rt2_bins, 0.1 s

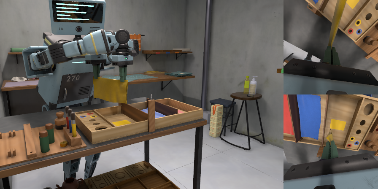R 609 -62 222, 0 0 -100, 10 -100 0, 3. L 414 -81 223, -1 0 -100, 10 -100 0, 3. Base. Camera 1391 -796 377, -65 73 -21, 75 67 -1

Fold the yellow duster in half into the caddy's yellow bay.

0 128 128 128 128 128 128 255 128 128 128 128 128 128 253 134 129 132
